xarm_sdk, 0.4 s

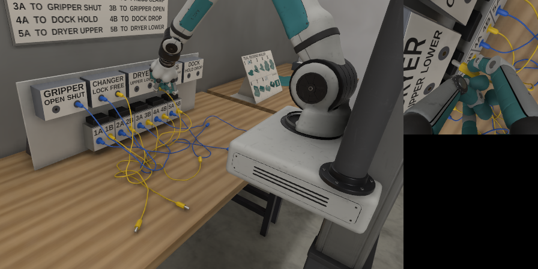R 702 -131 233, 50 -27 -83, -70 43 -56, 29, tips 0 29 99, 10 -7 145, 16 22 108, -10 7 145, 15 4 119. Base. Camera -81 675 593, 51 -74 -45, -80 -60 9
arm.set_servo_cartesian([702.2, -131.0, 232.6, -145.7, 1.6, -120.5])
arm.set_gripper_position(158)
arm.move_thumb(0.0, 28.6, 98.6)
arm.move_index(9.5, -6.9, 145.2)
arm.move_middle(15.7, 22.1, 108.1)
arm.move_ring(-10.0, 7.3, 145.4)
arm.move_little(14.5, 4.3, 119.0)
base.move(0.0, 0.0, 0.0)

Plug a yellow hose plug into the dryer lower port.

arm.set_servo_cartesian([711.7, -131.8, 233.2, -145.5, 1.8, -120.5])
arm.set_gripper_position(136)
arm.move_thumb(0.0, 27.9, 100.4)
arm.move_index(-6.7, 1.9, 133.3)
arm.move_middle(15.6, 22.2, 108.2)
arm.move_ring(4.0, -5.5, 133.2)
arm.move_little(16.0, 5.6, 117.0)
base.move(0.2, 0.0, 0.0)
